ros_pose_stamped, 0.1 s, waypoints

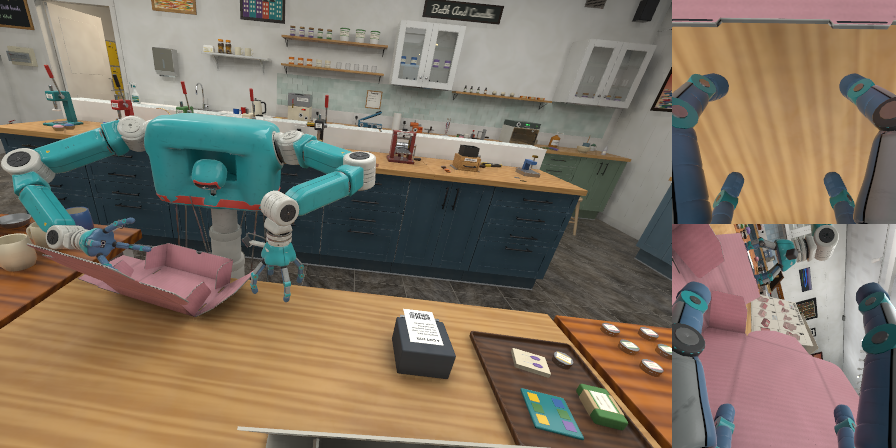R 425 -115 945, 27 96 10, 81 -28 52, 126, tips 0 -73 123, 72 0 124, 0 73 123, -72 0 123. L 478 310 908, 0 0 -100, -86 -51 0, 105, tips 0 59 123, 59 0 123, 0 -59 123, -59 0 123. Base. Camera 1126 427 1387, -91 2 -41, -2 100 9
right_pose: {position: {x: 0.4249, y: -0.1155, z: 0.9453}, orientation: {x: -0.407, y: -0.534, z: -0.690, w: 0.270}}
right_gripper: {position: 0.1261}
right_thumb: {thumb_x: 0.0000, thumb_y: -0.0728, thumb_z: 0.1232}
right_index: {index_x: 0.0721, index_y: 0.0000, index_z: 0.1236}
right_middle: {middle_x: 0.0000, middle_y: 0.0731, middle_z: 0.1229}
right_ring: {ring_x: -0.0724, ring_y: 0.0000, ring_z: 0.1235}
left_pose: {position: {x: 0.4776, y: 0.3096, z: 0.9080}, orientation: {x: 0.868, y: -0.496, z: 0.001, w: 0.001}}
left_gripper: {position: 0.1048}
left_thumb: {thumb_x: 0.0000, thumb_y: 0.0593, thumb_z: 0.1230}
left_index: {index_x: 0.0592, index_y: 0.0000, index_z: 0.1230}
left_middle: {middle_x: 0.0000, middle_y: -0.0588, middle_z: 0.1232}
left_ring: {ring_x: -0.0587, ring_y: 0.0000, ring_z: 0.1234}
base: {forward: 0.0000, left: 0.0000, turn_left: 0.000}

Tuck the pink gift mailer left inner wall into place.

right_pose: {position: {x: 0.4198, y: -0.1118, z: 0.9449}, orientation: {x: -0.404, y: -0.535, z: -0.697, w: 0.254}}
right_thumb: {thumb_x: 0.0000, thumb_y: -0.0720, thumb_z: 0.1236}
right_index: {index_x: 0.0721, index_y: 0.0000, index_z: 0.1233}
right_middle: {middle_x: 0.0000, middle_y: 0.0731, middle_z: 0.1228}
right_ring: {ring_x: -0.0723, ring_y: 0.0000, ring_z: 0.1229}
left_pose: {position: {x: 0.4780, y: 0.3097, z: 0.9074}, orientation: {x: 0.865, y: -0.503, z: -0.001, w: 0.002}}
left_thumb: {thumb_x: 0.0000, thumb_y: 0.0601, thumb_z: 0.1226}
left_index: {index_x: 0.0586, index_y: 0.0000, index_z: 0.1234}
left_middle: {middle_x: 0.0000, middle_y: -0.0599, middle_z: 0.1231}
left_ring: {ring_x: -0.0591, ring_y: 0.0000, ring_z: 0.1233}
